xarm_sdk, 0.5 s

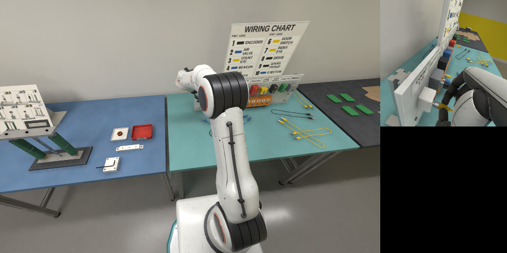R 764 -55 989, 37 -2 -93, -5 -100 0, 0, tips 24 52 153, 26 81 156, 9 64 89, -14 60 80, -31 59 72. Base. Head -8 49. Camera 19 146 1594, 65 -9 -75, -14 -99 0
arm.set_servo_cartesian([763.5, -55.1, 988.8, 180.0, -21.5, -3.1])
arm.set_gripper_position(0)
arm.move_thumb(24.0, 52.2, 153.4)
arm.move_index(26.3, 80.7, 156.0)
arm.move_middle(9.4, 64.5, 88.9)
arm.move_ring(-14.0, 60.3, 79.9)
arm.move_little(-30.9, 59.1, 72.2)
base.move(0.0, 0.0, 0.0)
head.move(-7.8, 48.6)

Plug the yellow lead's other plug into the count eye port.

arm.set_servo_cartesian([770.6, -54.3, 989.8, 180.0, -21.5, -3.0])
arm.move_thumb(26.6, 67.0, 146.3)
arm.move_index(28.9, 66.1, 147.4)
arm.move_middle(9.4, 64.5, 88.7)
arm.move_ring(-14.2, 60.6, 79.8)
arm.move_little(-30.4, 59.1, 72.1)
base.move(0.1, -0.1, 0.0)
head.move(-7.6, 48.6)
